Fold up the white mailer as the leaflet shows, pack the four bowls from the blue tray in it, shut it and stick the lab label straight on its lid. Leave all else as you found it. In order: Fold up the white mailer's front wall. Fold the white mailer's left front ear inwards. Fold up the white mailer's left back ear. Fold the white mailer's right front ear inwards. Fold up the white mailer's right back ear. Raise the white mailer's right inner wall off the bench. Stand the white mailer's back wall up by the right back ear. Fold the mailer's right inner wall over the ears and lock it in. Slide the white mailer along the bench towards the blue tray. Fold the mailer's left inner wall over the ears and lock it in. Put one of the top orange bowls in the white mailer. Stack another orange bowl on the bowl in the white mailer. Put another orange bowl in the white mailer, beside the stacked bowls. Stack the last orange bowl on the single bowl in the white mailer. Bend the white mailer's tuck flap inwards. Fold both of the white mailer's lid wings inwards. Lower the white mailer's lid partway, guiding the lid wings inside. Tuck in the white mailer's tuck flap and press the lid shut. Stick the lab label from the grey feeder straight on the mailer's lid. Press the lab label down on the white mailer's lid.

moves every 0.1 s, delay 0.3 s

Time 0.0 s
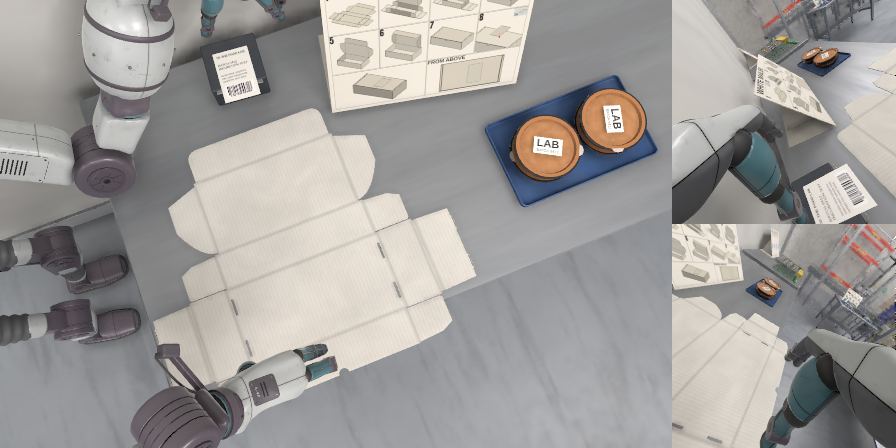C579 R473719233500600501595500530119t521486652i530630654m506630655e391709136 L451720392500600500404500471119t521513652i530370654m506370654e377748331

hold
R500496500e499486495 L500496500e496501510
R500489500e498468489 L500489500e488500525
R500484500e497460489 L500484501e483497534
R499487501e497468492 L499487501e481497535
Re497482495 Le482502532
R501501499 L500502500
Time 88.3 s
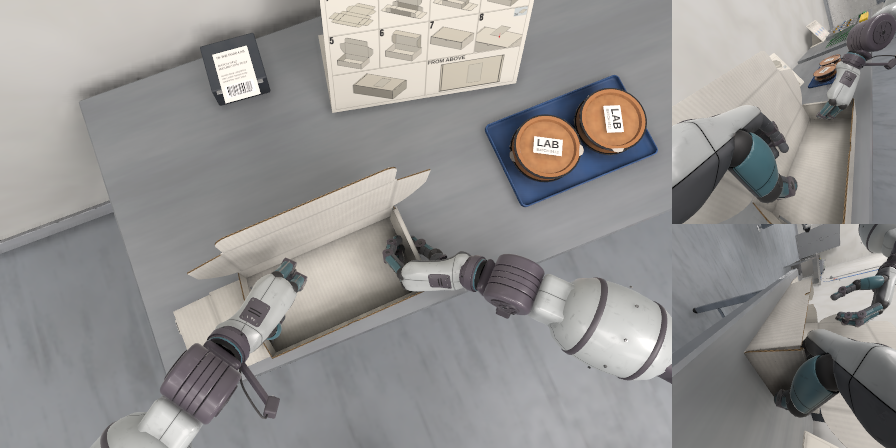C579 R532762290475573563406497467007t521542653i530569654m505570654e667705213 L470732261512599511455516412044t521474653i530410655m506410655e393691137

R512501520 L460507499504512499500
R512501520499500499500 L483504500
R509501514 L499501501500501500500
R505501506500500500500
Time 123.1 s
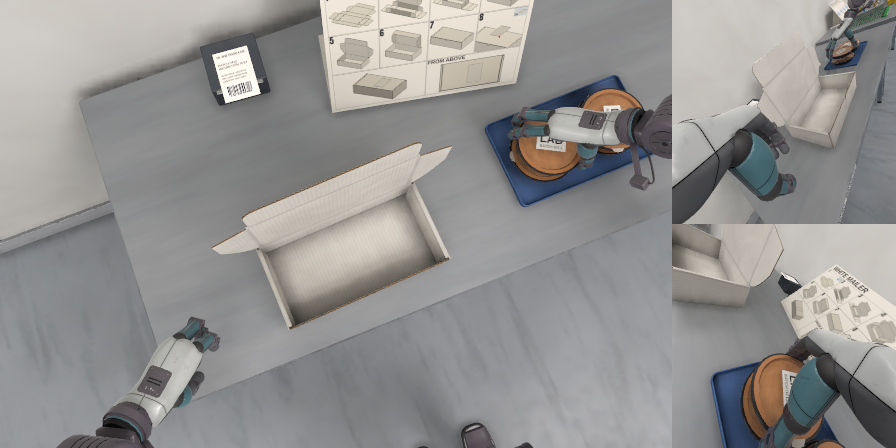C579 R605751340497600501411497546119t522482649i530635650m505635651e716689256 L439721235510599504473507404037t521471653i530413655m506413654e428671096

R458491458500496500500e491499507
R457494457500496500500e489503508
R457495456500497500500t499512502e485504510
R457494457500497500500e482504512
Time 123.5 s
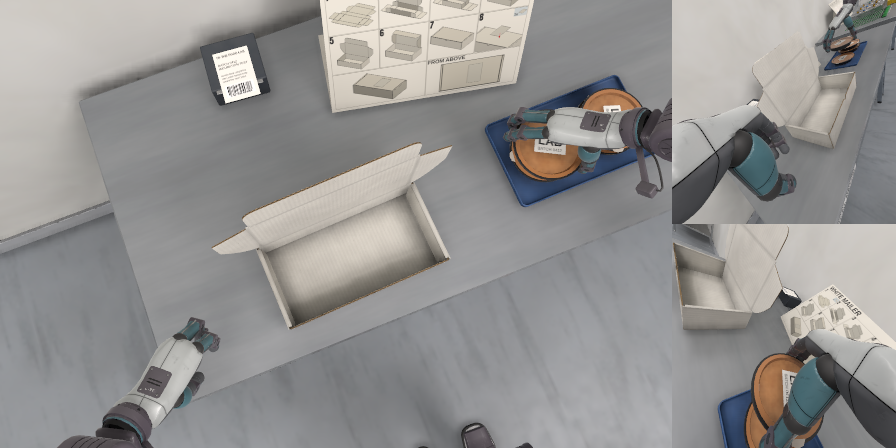C579 R595736331497600501410497544119t522482649i530636650m505635651e715685257 L439721235510599504473507404037t521471653i530413655m506413654e428671096

R456494458499497500500e478505514
R455495459499497500500e474506515
R451496463500496500500e469508517
R448497468500496501500e461508519
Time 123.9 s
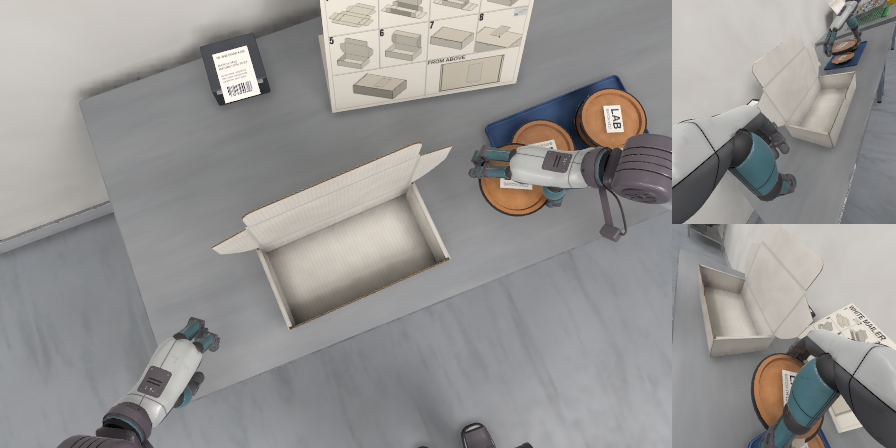C579 R575733310498600502408497539119t522483649i530636650m505635651e706687263 L439721235510599504473507404037t521471653i530413655m506413654e428671096

R445499473500496501500t498510502i499484505m502492502e455509520
R443499478500497500500e450508520
R442500481500497500500e445507519
R441500482500497501500i499486504e445506516
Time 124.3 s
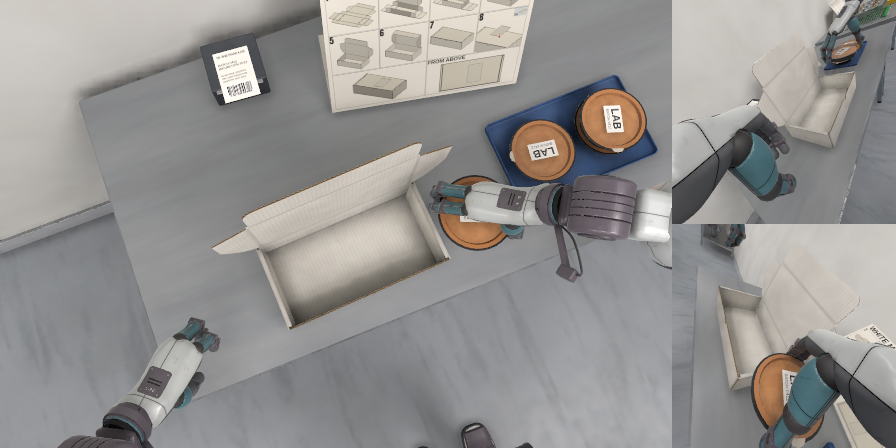C579 R557732296498600501407498535119t522483649i530636650m505635651e695689269 L439721235510599504473507404037t521471653i530413655m506413654e428671096

R442500482500497501500t498509502
R442499482501497501500
R442500482501497500500t498509502i498487504m500493501
R442501482501497500500t498509502e442502505
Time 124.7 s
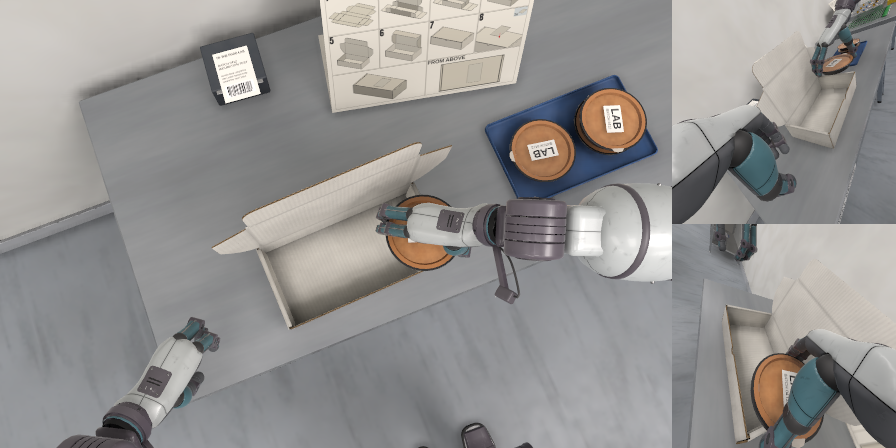C579 R533733288498600500405498531119t522483649i530636650m506635652e673692276 L439722235510599504473507404037t521471653i530413655m506413654e428671096

R442502482501497501500t498508502i498488504e443500502
R443504483500496501500i499487504e445501499
R453518489
R466532496501499501500m501494501
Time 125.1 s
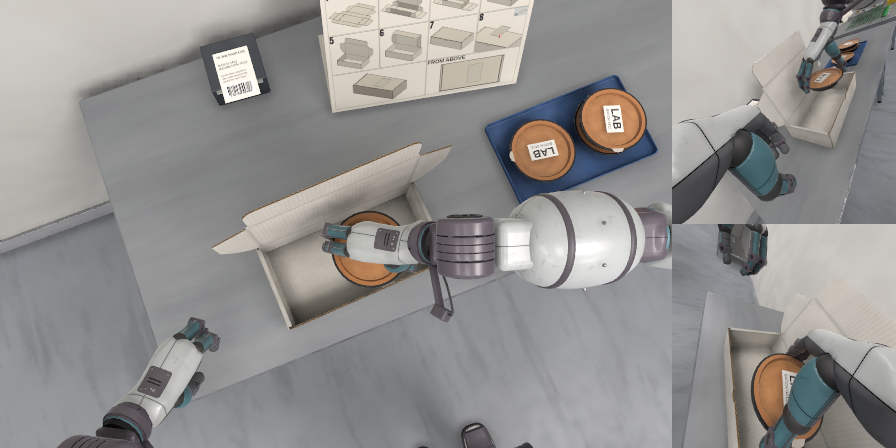C579 R505733279498600501404498526119t521482649i530636650m506635652e642694280 L439721235510599504473507404037t521471653i530413655m506413654e428671096

R482527500t499508501i499488503
hold
hold
Rt499510502i499486504m501493501
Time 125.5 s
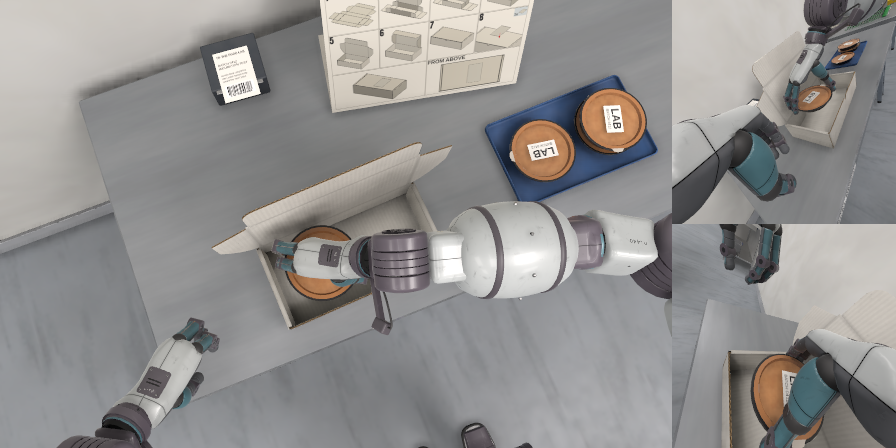C579 R486742275498600500403498523119t521481649i530635650m506635652e626699277 L439722235510599504473507404037t521471653i530413655m506413654e428671096

Rt499513503i499484505m501492502
hold
R500505501
R501515500t500512503i498485504
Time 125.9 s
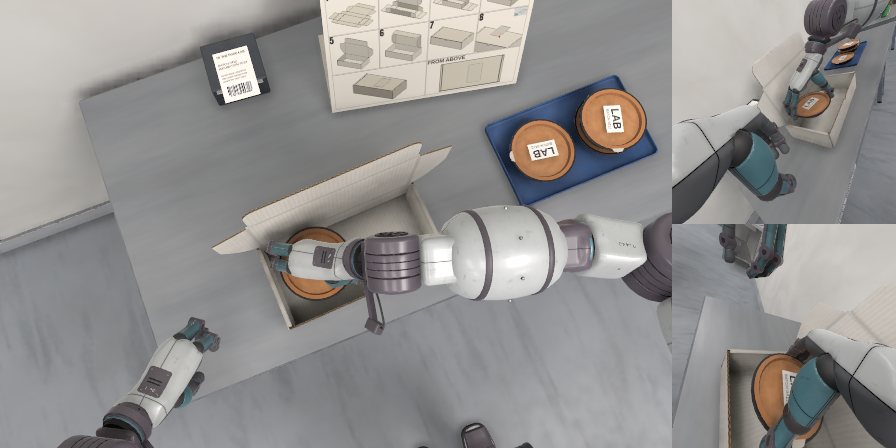C579 R486743275497600501403497523119t521482649i530635650m506635652e627700277 L439721235510599505473507404037t521471653i530413655m506413654e428671096

R501524500500499500500t500510502i498486504
R501527500t500509502m501493501
R501525500t499509502i499487504e501510496
R501525499t498508502i499488504e501508497
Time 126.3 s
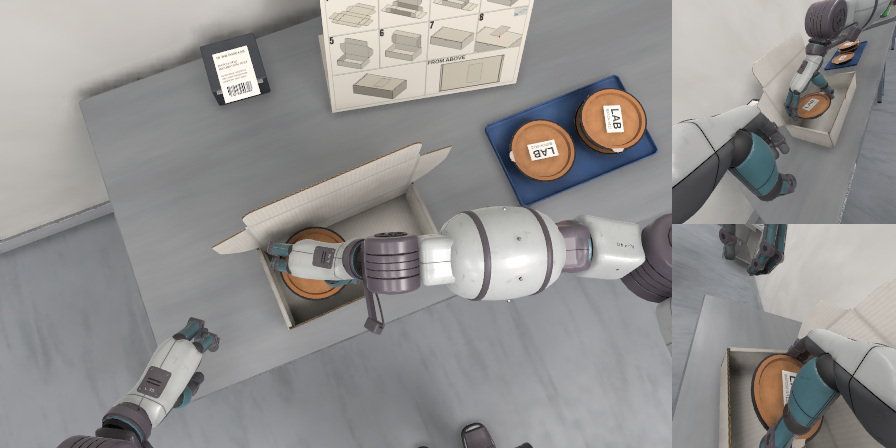C579 R486746275497600501403497523119t521482649i530635650m506635652e627701277 L439721235510599504473507404037t521471653i530413655m506413654e428671096

R501524500m501494501
R501522500t498508502
R500515500t499507501i499489503
Rm501495501
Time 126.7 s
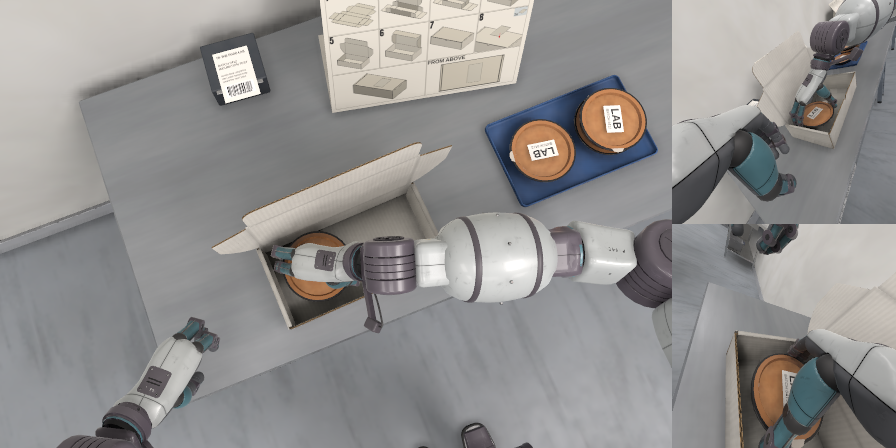C579 R486757275497600501403497523119t522482649i530635650m506635652e628706275 L439721235510599504473507404037t521471653i530413655m506413654e428671096

Rt499506501
R500500500t499507502i499488504m501494501
Rt499509502i499487504
R500501500t499505501i499493502m500496500
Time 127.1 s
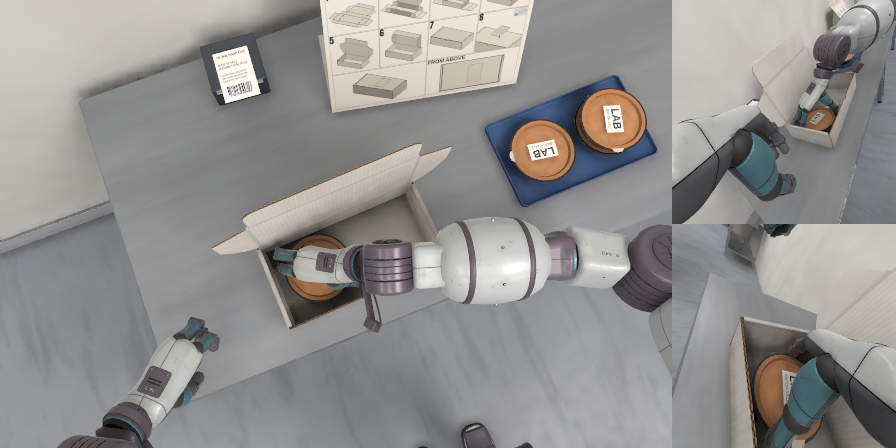C579 R487764275497600501403497523119t522482649i530635650m506635652e628710274 L439721235510599504473507404037t521471653i530413655m506413654e428671096

Rt500501500i500499500m500499500
Rt500499500i500500499m500501500
Rt500499500i500501500m500501500
R500500500500500500500t500499499i500501500m500501499
Rt500499499i500501500m500501499
Rt500495497i500503497m500504497
Rt499496497m500504497
Rt500498498
Rm500502498
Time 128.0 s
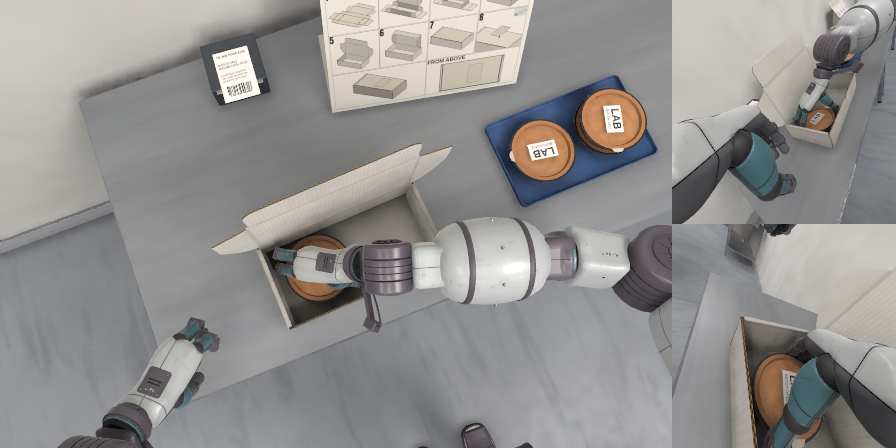C579 R487764275498600501403497523119t522479647i530638649m506637651e628710274 L439721235510599504473507404037t521471653i530413655m506413654e428671096

R500486499
R501456499t500499500
R506433498e504467513
R515430498e511462514
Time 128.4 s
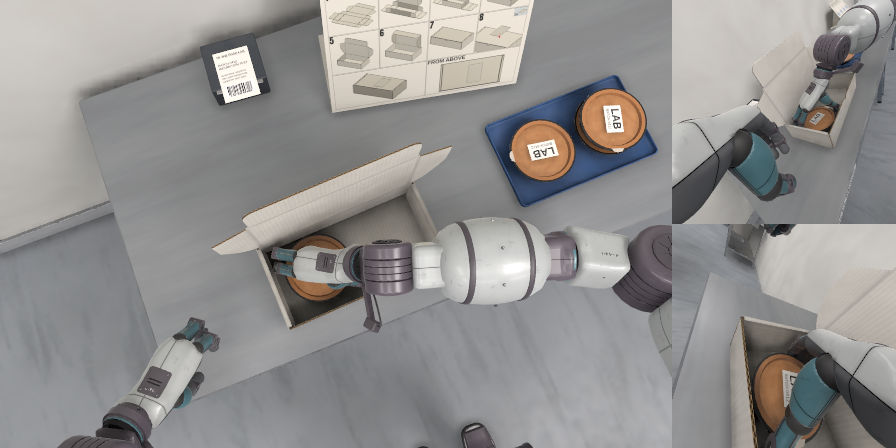C579 R487764275498600501403497523119t522476645i530641646m506641648e628709274 L439721235510599504473507404037t521471653i530413655m506413654e428671096

R531445503
R552468512499502500500
R569489520499503499500
R575498524e573495497
